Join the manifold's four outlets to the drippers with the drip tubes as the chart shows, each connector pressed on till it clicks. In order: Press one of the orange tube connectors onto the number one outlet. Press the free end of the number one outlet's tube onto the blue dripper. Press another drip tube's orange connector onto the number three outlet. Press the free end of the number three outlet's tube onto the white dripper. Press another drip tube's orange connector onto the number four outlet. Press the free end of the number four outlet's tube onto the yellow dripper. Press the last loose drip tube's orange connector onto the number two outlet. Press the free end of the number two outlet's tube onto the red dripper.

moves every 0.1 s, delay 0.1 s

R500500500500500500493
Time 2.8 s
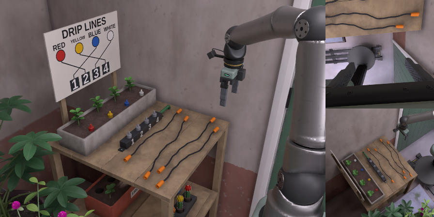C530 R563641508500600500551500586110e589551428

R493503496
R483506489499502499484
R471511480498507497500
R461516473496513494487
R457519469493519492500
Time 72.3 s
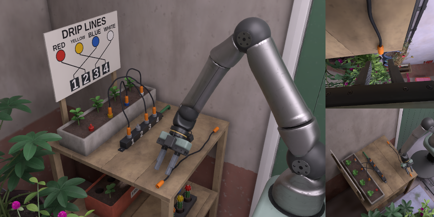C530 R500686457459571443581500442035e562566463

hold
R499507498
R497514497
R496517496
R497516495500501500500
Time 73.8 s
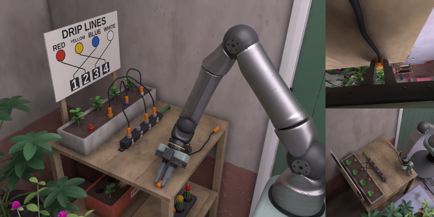C530 R498696454459571442581500441015e556572468

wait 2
R498488504
R496476512502499499500
R492471525507495495500
R488472536513492491500
R487478539519489488500
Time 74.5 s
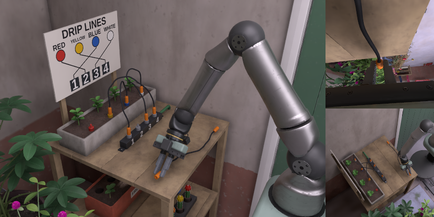C530 R496687460463574445583500444015e559568463

R488484538523487488500
R487488537525487488500
R488490537526487489500
R488492537527486490500
R488494537527486492500
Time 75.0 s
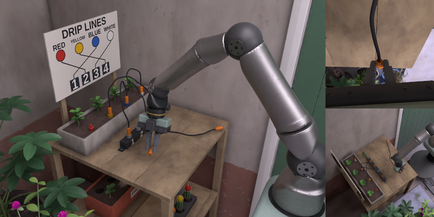C530 R490678481491597476593500464015e553567451

R488495537528487494500
R488495538528487495500
R488496538528486495500
R488497539528486497500
R488497538529486499500
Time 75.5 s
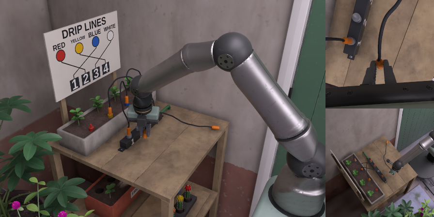C530 R483675502503597526599500489015e544571440

R487498538528486500500
R486501543526487501500
R487505547522489502500
R490509538514493502500
R494512524
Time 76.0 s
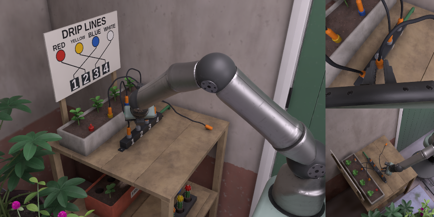C530 R476675525492574567599500512015e532581429

R499509512
hold
hold
R500500500
hold
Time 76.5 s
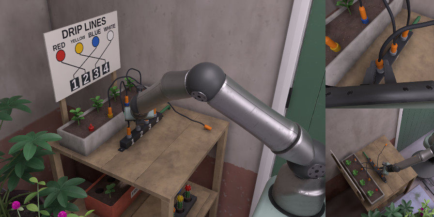C530 R475678531489570570599500515015e528586430

hold
hold
hold
R500502499501500500500
R500503499502500500500
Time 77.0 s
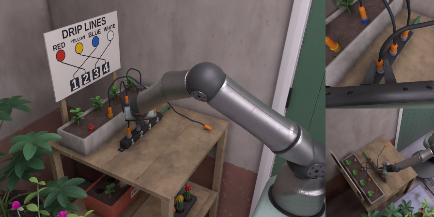C530 R475678531489570570599500515015e528586431

R499504499
R499504499501500500500
R500504499
R500505499
R500506500
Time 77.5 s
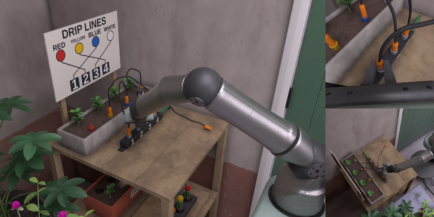C530 R475680531489569572599500515015e526588428

R500506499
R500506498
R499507498
R499508498
R499509498
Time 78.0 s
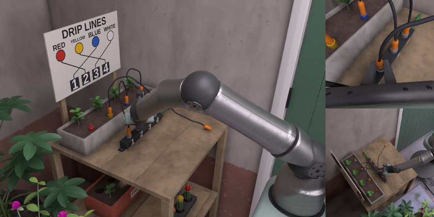C530 R475682531489568573599500515015e524591427

R499510498
R499511498
R499509498
hold
R500507498
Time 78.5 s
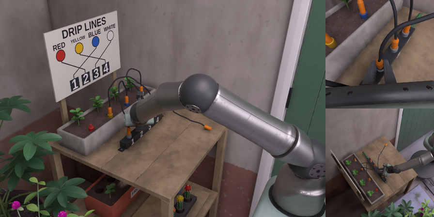C530 R475684531489567573599500514015e523592427

R500505498
R500503498
R500501498
R499499498
R499498498
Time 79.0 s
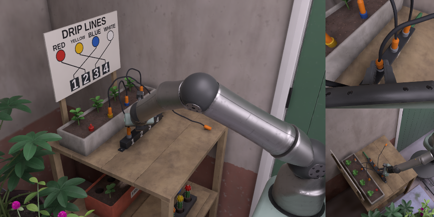C530 R475684531489568572599500515015e524591427

hold
hold
R500500500500500500500
hold
hold
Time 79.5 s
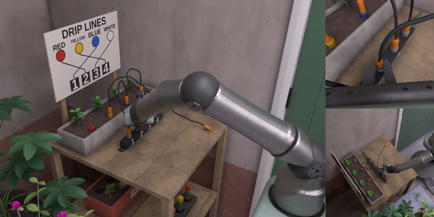C530 R475684531490569572599500515015e524591428

hold
R500500499500500500519
hold
hold
hold
R502496497
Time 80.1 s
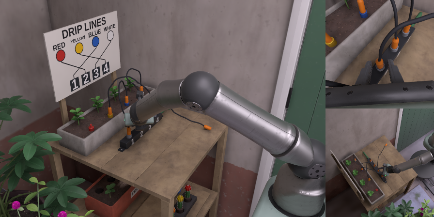C530 R475683531490569572599500515034e524591428

R505486490
R514478485498497500500
R530474486493490498500
R539477491489485497500
R535485498488484496500
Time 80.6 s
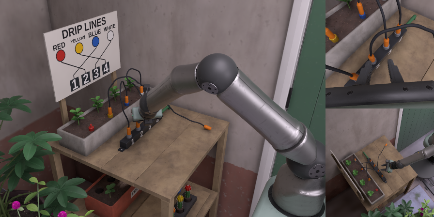C530 R484674525484574566597499524034e534579427

R527492502489484496500e551468545
R525493504489484496500e548477543
R526493504489484495500e546483541
R526494505489483494500e542488537
R527496505489482492505e536493531
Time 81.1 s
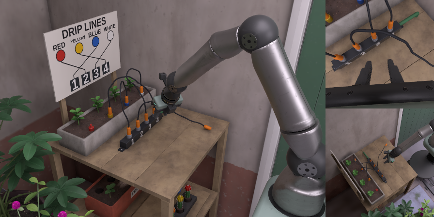C530 R500669526474587543585499552034e561561449

R532498506488479490500e532498529
R537499508487476488497e527501529
R539502510487475487500
R538505511488475486500
R539508513490475484500
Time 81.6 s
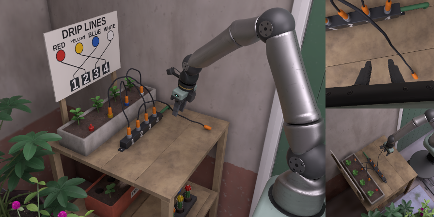C530 R519669529483598513555499583035e577560464

R539510514493475483500
R538512515494475482500
R537514516496475482500
R539519517498477484500
R539523515499482486500
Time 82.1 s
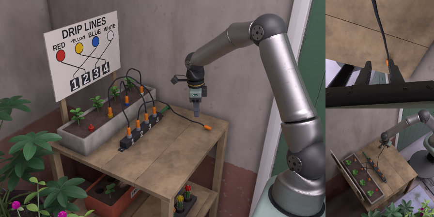C530 R540675537512599499510499599035e577567476

R529524510500490492500
R515521504500496497500
R507511501
hold
hold
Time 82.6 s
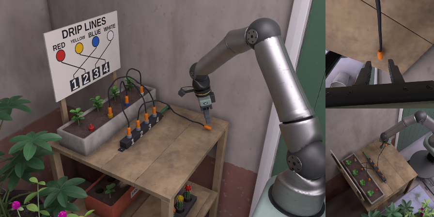C530 R551685541523597501497500600035e576571481

hold
R500508501500502498500
R501515501500503495500
R501517501500503495500
R501515501501503496500
R502514501501502497500
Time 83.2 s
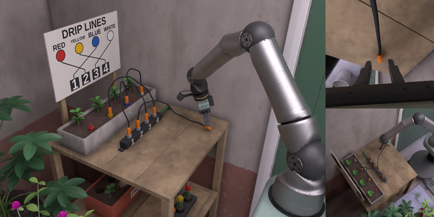C530 R552690541528596500500500600035e572574484

R501512500500501499500
R501508499
R501506499
R500503500
hold
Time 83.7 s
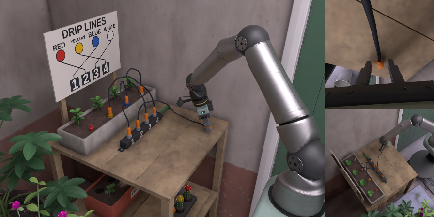C530 R552695541530595500502500600035e570578486

R500500500500500500464
R500500500
hold
hold
hold
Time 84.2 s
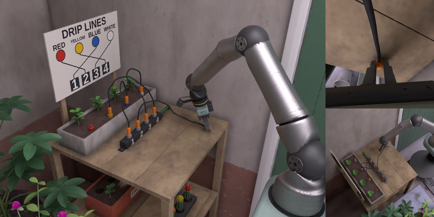C530 R552696541530595500502500600014e570578486

hold
R494489498
R485478495
R471473489500501501500
R459473484500503503500
R452475481501508508500
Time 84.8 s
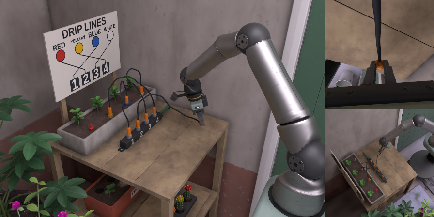C530 R543686538528596500504499600014e569575482

R448478480501512513500
R446481479502515517500
R445484479503516518500
R445484479505517518500
R446485480506517518500
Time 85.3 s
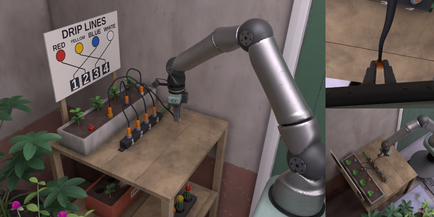C530 R514675527502600500529499596014e567569474

R447486479507517518500
R447487480508517518500
R445488481510516517500
R445489482511516515500
R444490483511517514500
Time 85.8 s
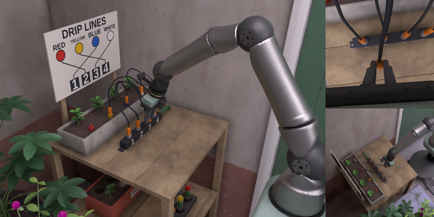C530 R483668516473594520558499581014e563565462

R445491484512517514500
R446492486514516513500e462513457
R447493488514515512500
R445495492513515510500
R443497495513514509500
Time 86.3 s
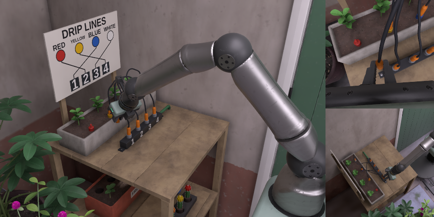C530 R453664509463578550580500559014e544570440

R446503504511510506500
R453509514508506504500
R468513520504503502500
R483513518
R494508513
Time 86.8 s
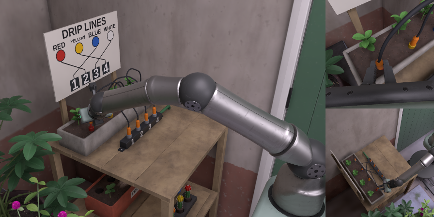C530 R429667513465567565588500548014e523593430

hold
hold
hold
hold
R500502501
R500504501499500499500
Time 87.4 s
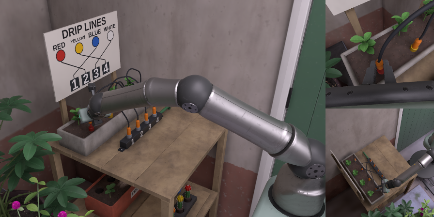C530 R428669516464567565588500548014e522596433

R501505501
R501504500499500499500
R501504500
R500505500
R500505500
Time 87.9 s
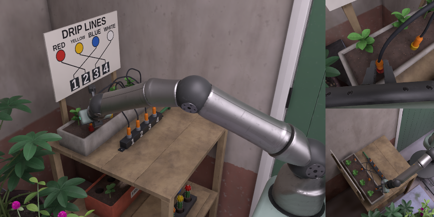C530 R429671516465568564588499548014e521597434

R500505500
R500506500
R500507500
R500508500
R500509500
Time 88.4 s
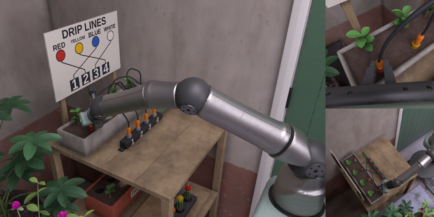C530 R429673516465568565588500548014e521598434

R500511500
R500512500
R500512500
hold
R500508500
R500505499
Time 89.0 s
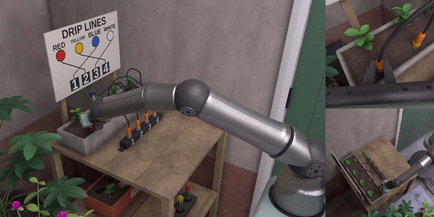C530 R429674516465567565588500548014e520599433

R500503499
R500501499
R500500499
R500498499
hold
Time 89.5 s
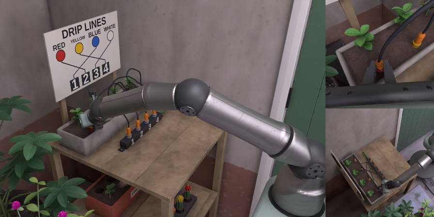C530 R429674516465568564588499548014e520598434

hold
R500498499500500500519
hold
hold
hold
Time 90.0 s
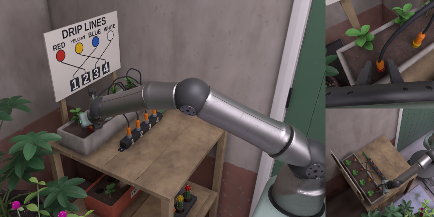C530 R429674515465568564588499548033e520598434

R504498498
R511491492
R522485486499499500500
R537483483497497499500
R548483483495495497500
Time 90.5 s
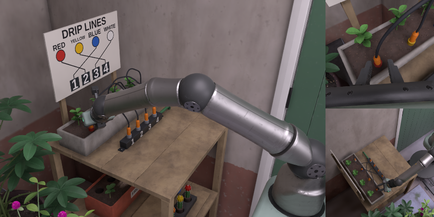C530 R434670512465569564587500548033e524592430

R552483484494493495500
R553484486492491494500
R554485488491491494500
R555485489492491494508
R555487487492490493500
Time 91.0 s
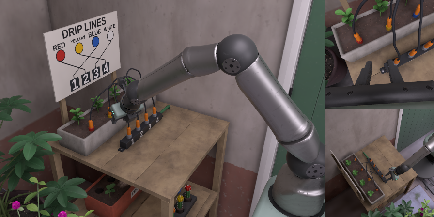C530 R462661504463578550580500560033e548566433

R556488487492490492527
R556488488492491492500
R554487488493491493520
R552488489495493494500
R545490491496495496507
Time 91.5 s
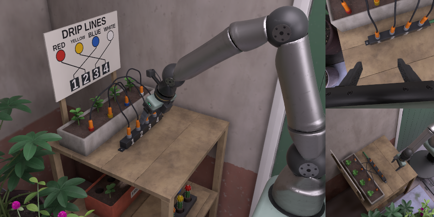C530 R492654496466588532568499573082e577552438

R533493494
R520497497
R509499499
hold
hold
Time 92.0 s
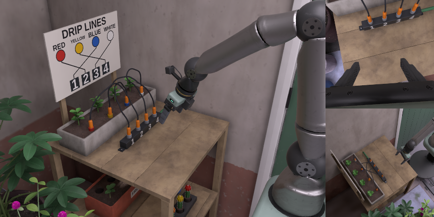C530 R508651493467590528565500576089e590549434

hold
hold
hold
hold
hold
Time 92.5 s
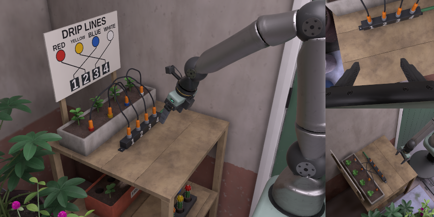C530 R508651493468591528565500576089e590549434

hold
hold
hold
hold
hold
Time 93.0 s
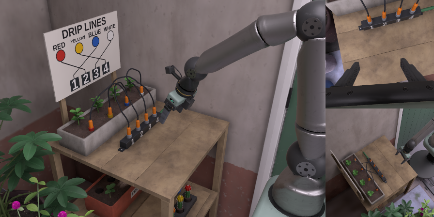C530 R508651493468591528565500576089e590549434

done
